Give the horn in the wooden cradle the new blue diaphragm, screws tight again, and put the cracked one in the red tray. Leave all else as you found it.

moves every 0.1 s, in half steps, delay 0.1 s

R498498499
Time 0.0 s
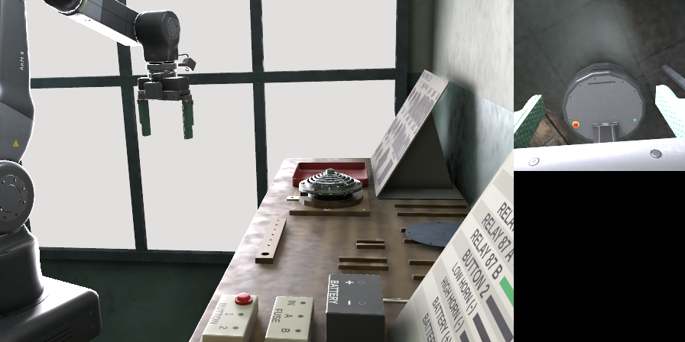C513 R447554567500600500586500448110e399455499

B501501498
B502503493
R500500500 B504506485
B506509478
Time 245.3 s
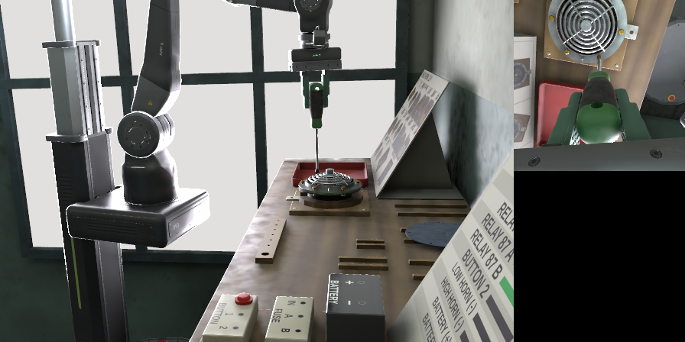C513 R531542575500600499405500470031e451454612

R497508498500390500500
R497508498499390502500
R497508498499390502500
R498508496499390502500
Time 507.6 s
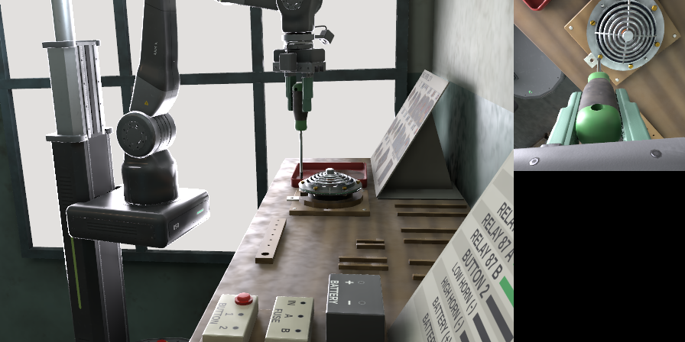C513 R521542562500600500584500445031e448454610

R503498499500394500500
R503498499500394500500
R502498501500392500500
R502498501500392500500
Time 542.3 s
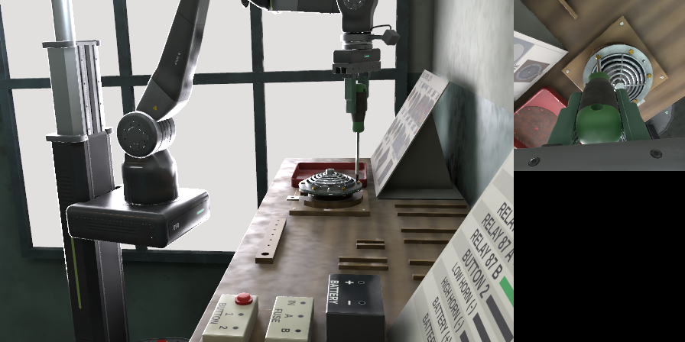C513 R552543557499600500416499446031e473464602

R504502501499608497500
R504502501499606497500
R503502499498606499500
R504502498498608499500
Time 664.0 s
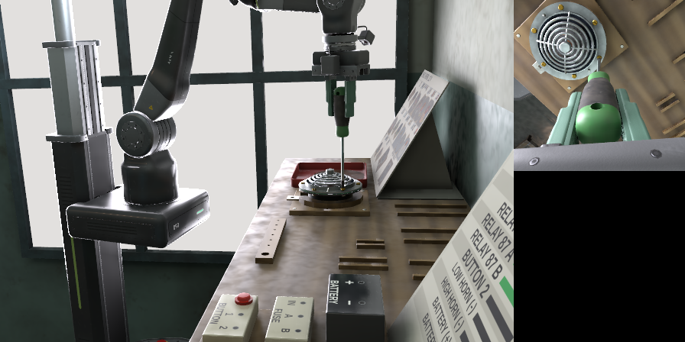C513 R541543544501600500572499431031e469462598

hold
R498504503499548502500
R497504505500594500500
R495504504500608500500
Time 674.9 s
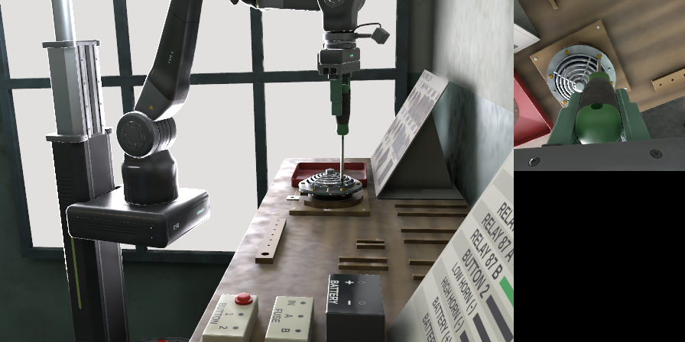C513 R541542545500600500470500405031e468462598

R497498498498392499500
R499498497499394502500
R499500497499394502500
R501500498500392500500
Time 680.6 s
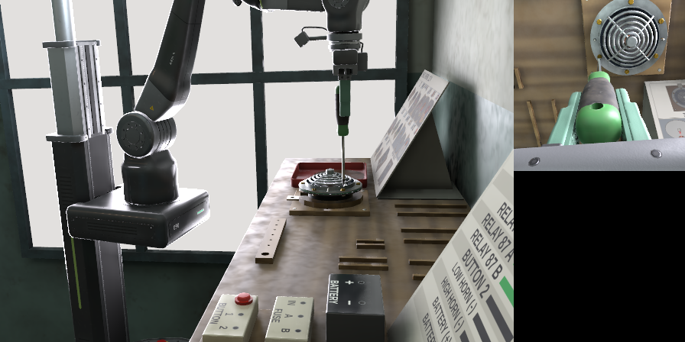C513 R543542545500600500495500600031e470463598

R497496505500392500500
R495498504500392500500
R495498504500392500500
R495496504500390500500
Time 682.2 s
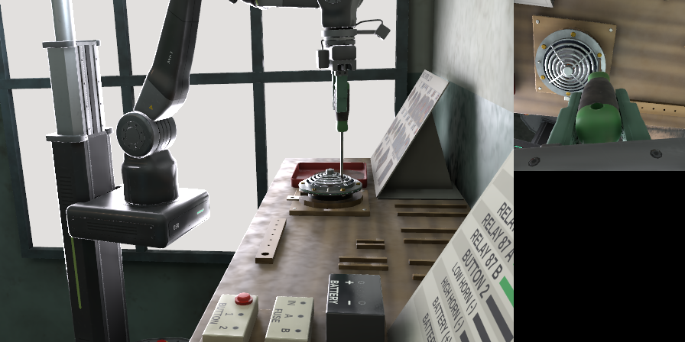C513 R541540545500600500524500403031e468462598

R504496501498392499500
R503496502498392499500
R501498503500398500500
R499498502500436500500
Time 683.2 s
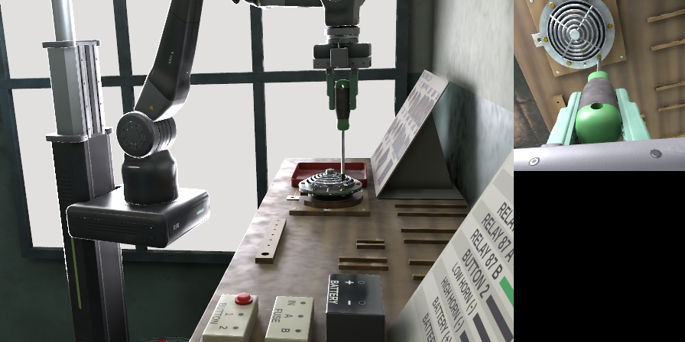C513 R542540545501600500595500469031e469462598

R498514499
R498516499
R498512499
R497508501
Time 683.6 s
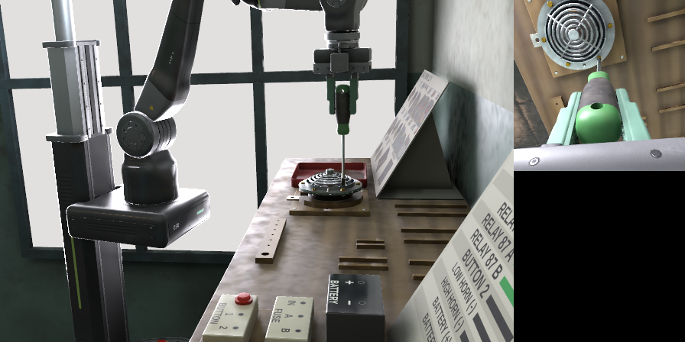C513 R542543544500600500595500469031e469463598

R499506502
hold
hold
hold
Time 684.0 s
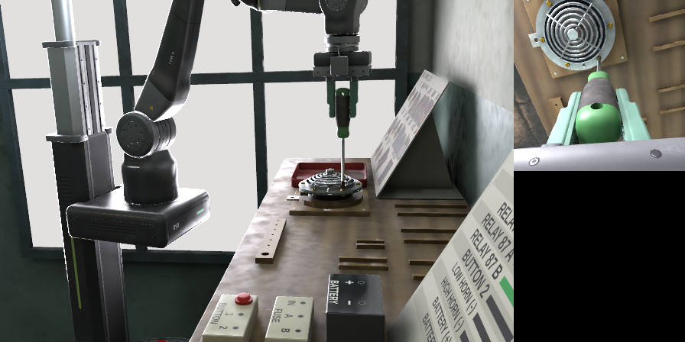C513 R542543544500600500595500469031e470463597

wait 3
R497500501
R497500498
R498500496
R496498495
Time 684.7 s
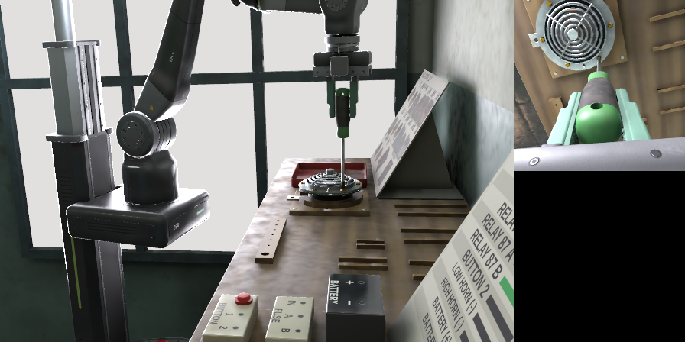C513 R542543544501600501595500469031e470463597

R496498495497498501500
R497498501497494501500
R498498503497490501500
R500498507500492500500
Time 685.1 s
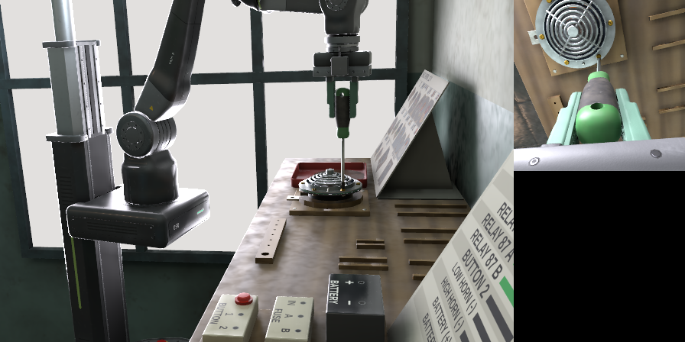C513 R542543543500600500596500472031e469463597

R500498507
R501498506
R499498504500502500500
R498498503501512498500
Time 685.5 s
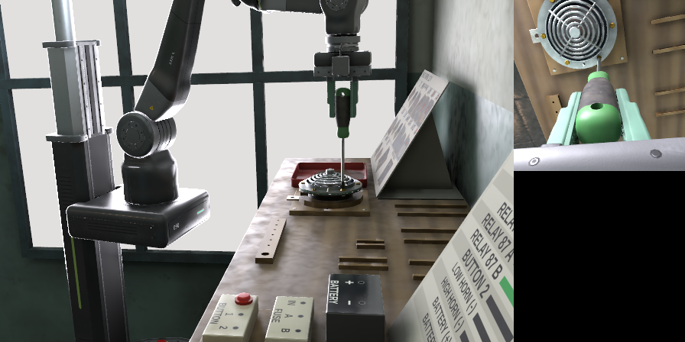C513 R542543544500600500597500474031e470463598

R496498499501520498500
R497498498500516500500
hold
R498500499
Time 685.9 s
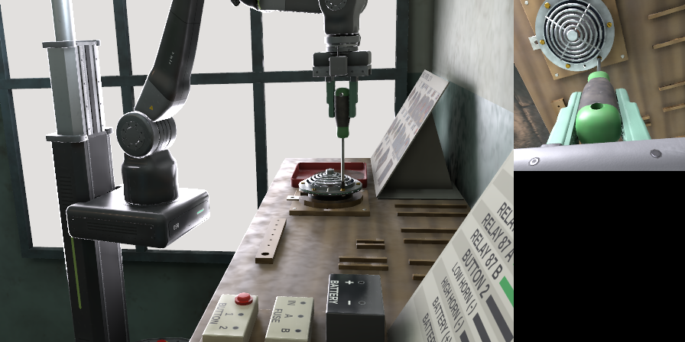C513 R542543544500600500593500464031e470463597

R497500498
R497500501500494500500
R498500503497488501500
R499500504
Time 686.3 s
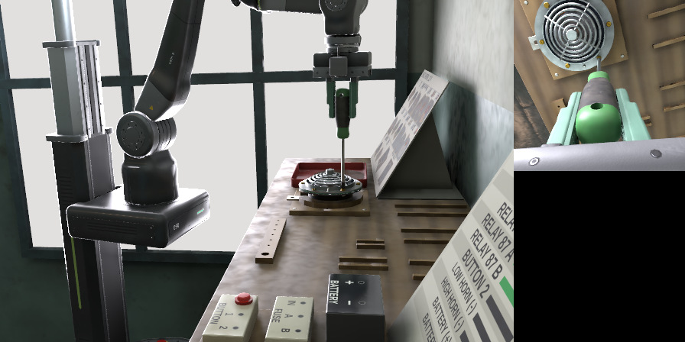C513 R542544544500600501594500467031e470463597

hold
hold
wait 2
R499500502
R499502504500508500500
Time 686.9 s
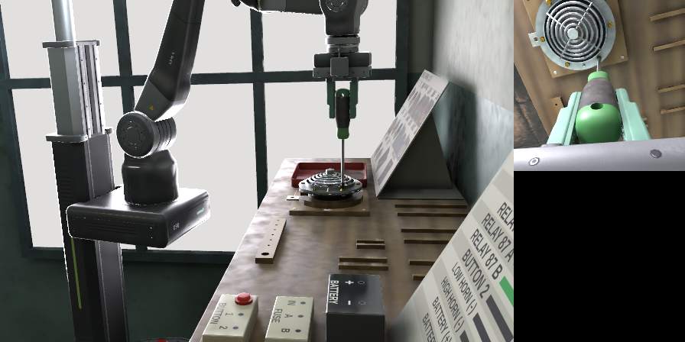C513 R542544544500600500595500469031e470463598

R499502504500544500500
R500502507501584498500
R499502504501602498500
R499502504501606498500
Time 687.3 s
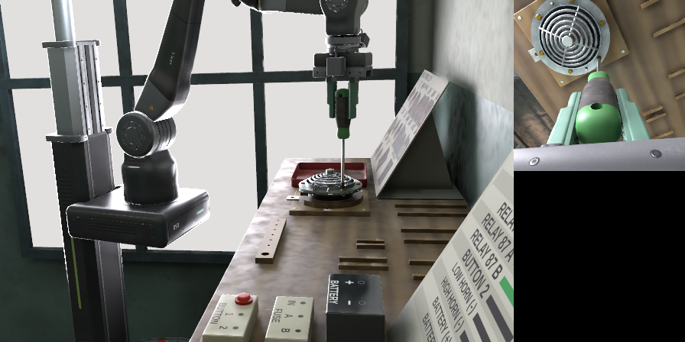C513 R542544545499600499573500432031e470463598

R499502504502608497500
R498502503501608496500
R499502502499606497500
R502502501501606498500
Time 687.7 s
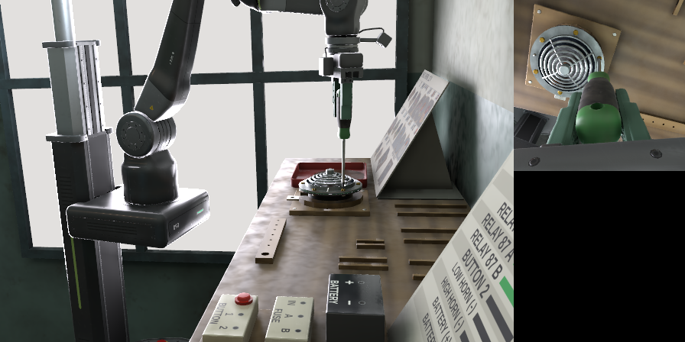C513 R542544545500600499501499400031e470463598

R500502500499606497500
R499502502499606497500
R500502500499606497500
R500502500499606497500
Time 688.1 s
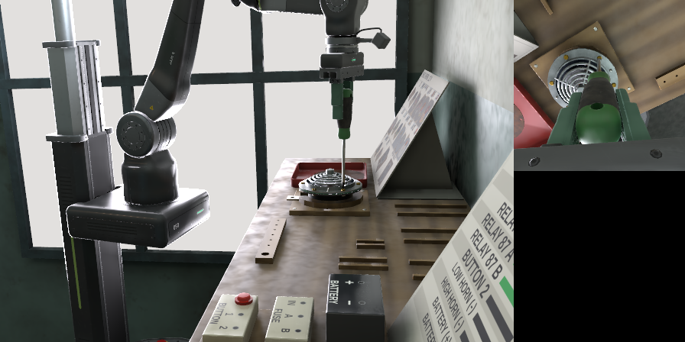C513 R542544545499600500428499431031e470463598

R500502500498606499500
R500504500498608499500
R498504499498608499500
R498506499498600499500
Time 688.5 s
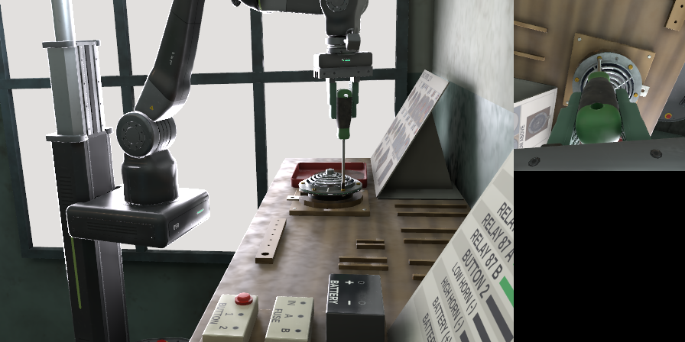C513 R543544545500600500400500504031e470463598

R498506499498564499500
hold
hold
R498506499499504502500
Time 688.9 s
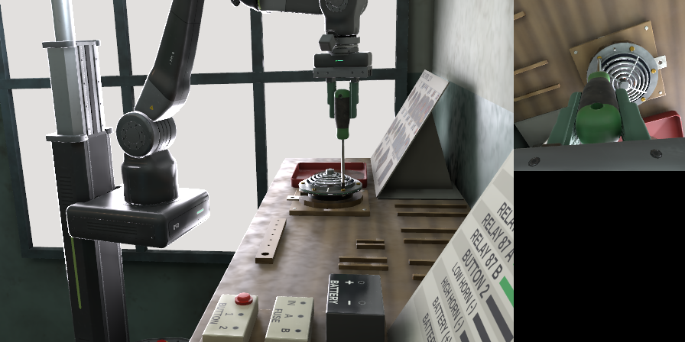C513 R543544545500600500408500539031e470463598

hold
hold
R496502499500490500500
R496498502500478500500
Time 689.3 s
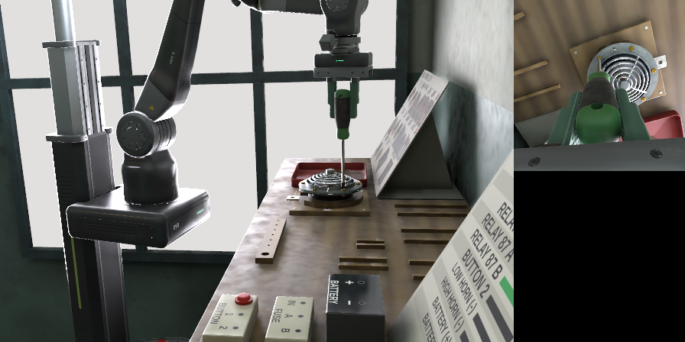C513 R543544545500600500408500539031e470463598

R496496502
R499494502499500502500
R497490501500502500500
R496490499498494499500
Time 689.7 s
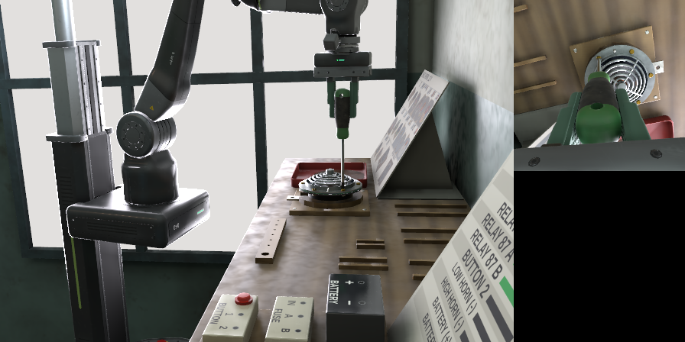C513 R543544545499600500405499532031e469463598

R497492501
R499496502500498500500
hold
hold
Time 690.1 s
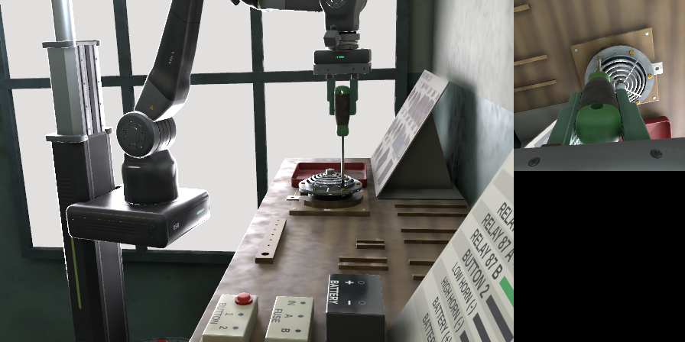C513 R542542545500600500404500529031e469463598

R498482503500454500500
R497466505500410500500
R494464513500396500500
R494470520500394500500
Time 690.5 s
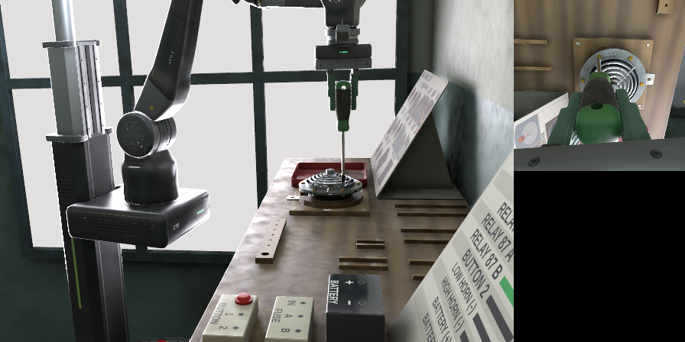C513 R542538546500600500401500486031e467462599

R494470523500394500500
R490474525500394500500
R488476528500394500500
R487478530500394500500
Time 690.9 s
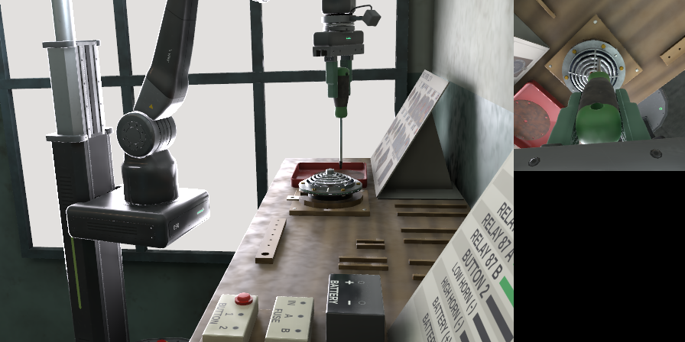C513 R541532551500600500443500418031e463459603

R486484531500394500500
R486488534500394500500
R488492535499394502500
R488494535499394502500
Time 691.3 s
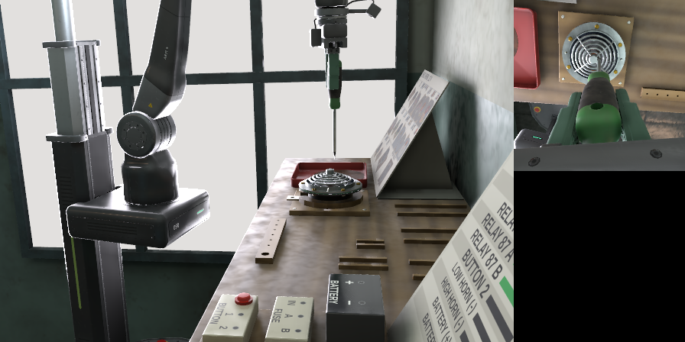C513 R538529558500600500521500402031e459457606

R485498536500394500500
R484502533501394498500
R487506533501394498500
R488510531500394500500
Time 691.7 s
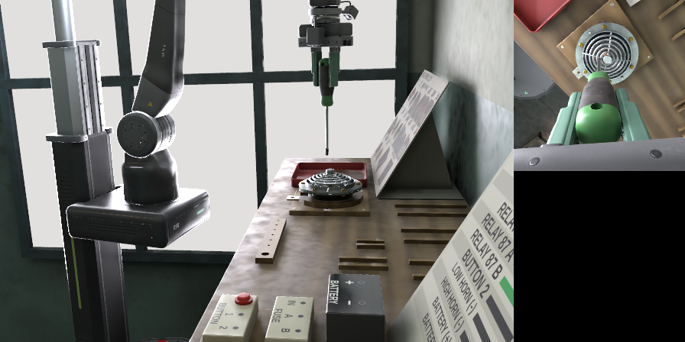C513 R535530566501600500586500449031e454456610

R487514530500394500500
R488516528500392500500
R488520524500392500500
R489522519500394500500
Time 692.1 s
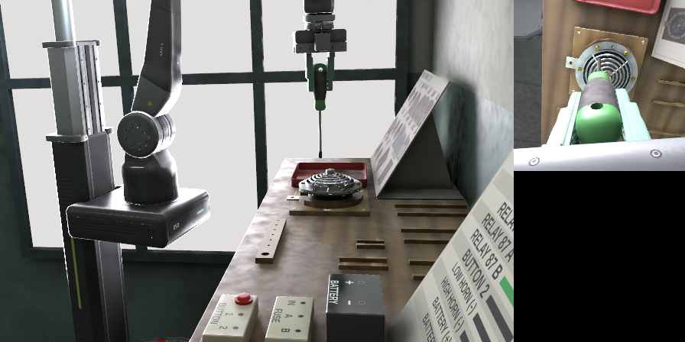C513 R533533572500600500596500528031e452455612

R490524515500394500500
R490524510500402500500
R494514505501440498500
R497502501501480498500
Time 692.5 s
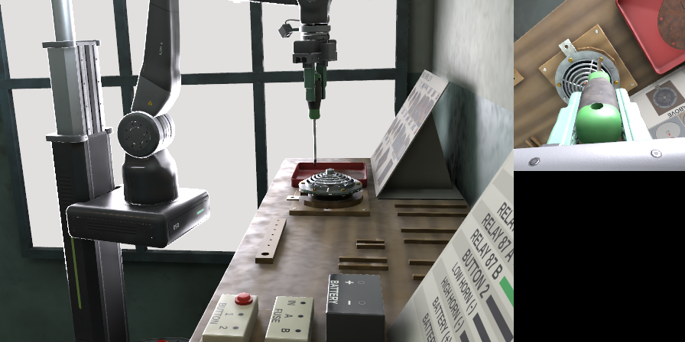C513 R531539574500600500552500586031e451454613

hold
R499500502500500500500
R500502500
R507510497
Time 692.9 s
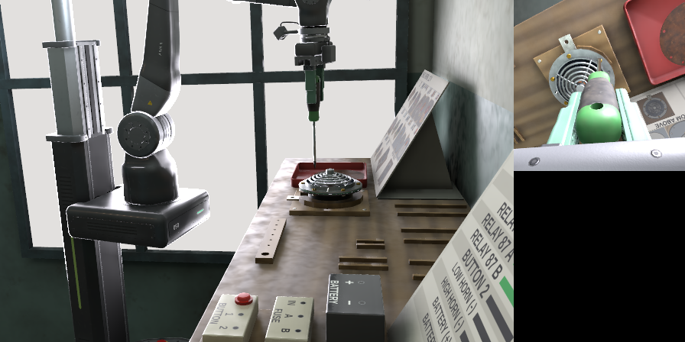C513 R531539574500600501548499588031e451454612

R512518494
R508518496
R503514499500506500500
R497508501500546500500
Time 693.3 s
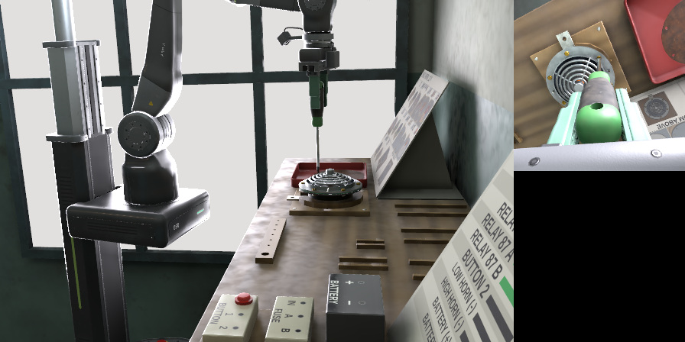C513 R533543573500600501549499587031e454455611

R498506499500586500500
R497506498500604500500
R497504501500608500500
R497504501500610500500
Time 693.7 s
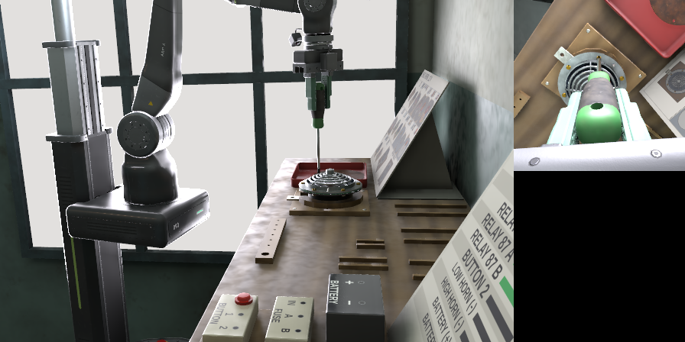C513 R533543573500600501591499541031e454455611

R497504501500610500500
R497504501500608500500
R496504502500608500500
R496504502500608500500
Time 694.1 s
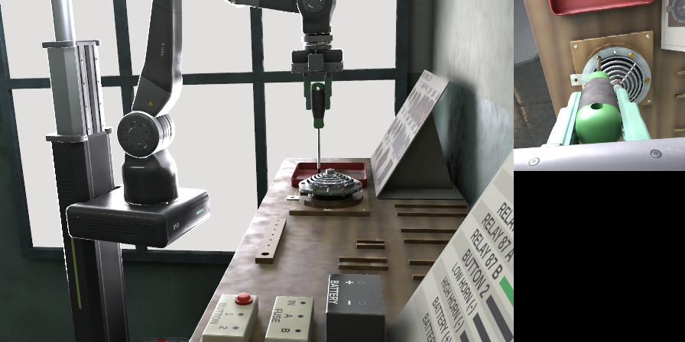C513 R532543573500600500592500460031e453455612

R496504502500608500500
R496506502500610500500
R498506503500610500500
R498506503500608500500
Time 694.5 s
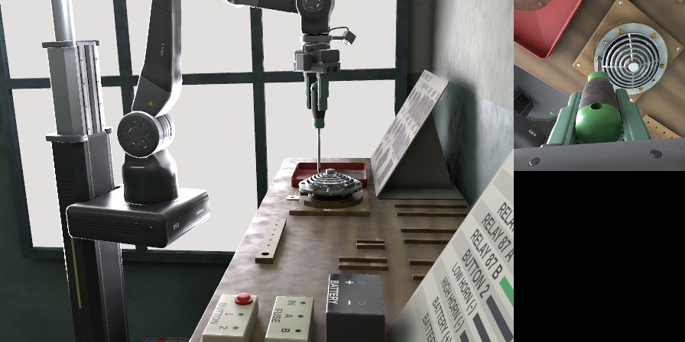C513 R532543574500600500533500405031e453455612

R498506503500608500500
R501506503500610500500
R501506503500610500500
R501506503500608500500
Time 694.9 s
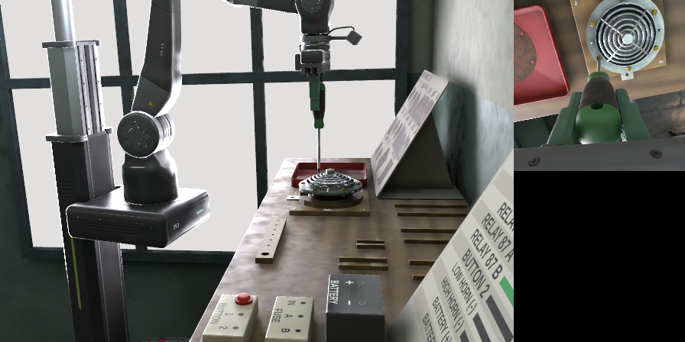C513 R532543574500600499452499412031e453455612

R501506503501608498500
R501506503501608498500
R501506503500610500500
R502506501500610500500
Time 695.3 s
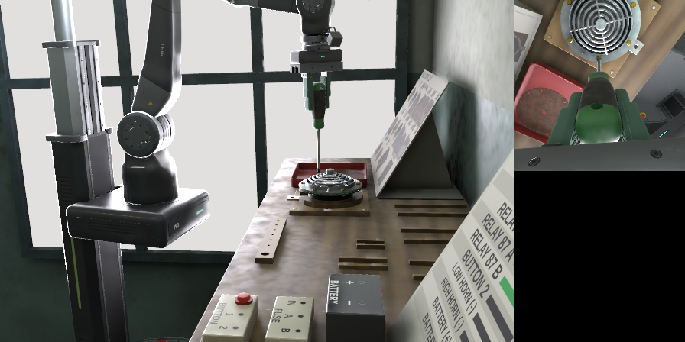C513 R532543575500600499403500475031e453455612

R500506500501608498500
R500506500501608498500
R503506499500610500500
R503506499500610500500
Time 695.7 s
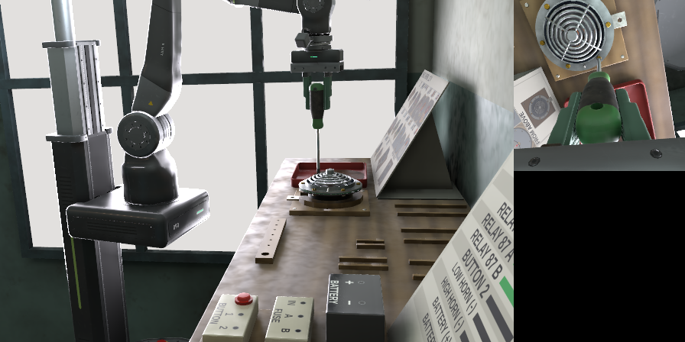C513 R533543574500600500416500555031e453455612

R501506498500608500500
R499506497500608500500
R499504497500602500500
R498498499500564500500
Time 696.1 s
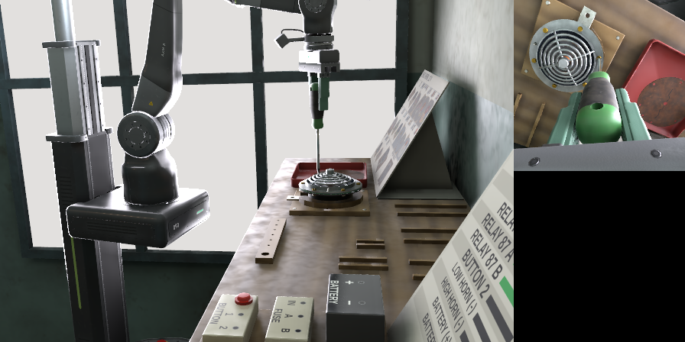C513 R533543574500600500483500599031e454455612

R497490501500514500500
R499488502498458499500
R498492503498414499500
R496496502500396500500
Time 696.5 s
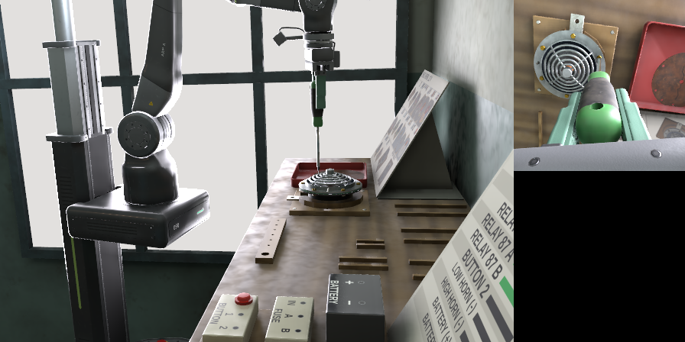C513 R533542574500600500477500597031e453455612

R496498502502394501500
R496498502502394501500
R496498502500392500500
R494498501500392500500
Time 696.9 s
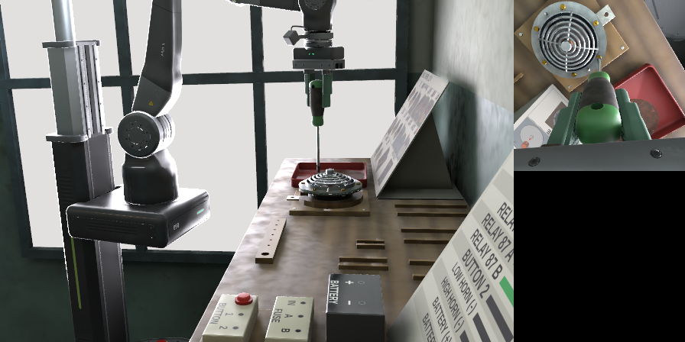C513 R533541574500600500413500550031e453455612

R494498501500392500500
R496498499500392500500
R496498499500394500500
R496498499500394500500
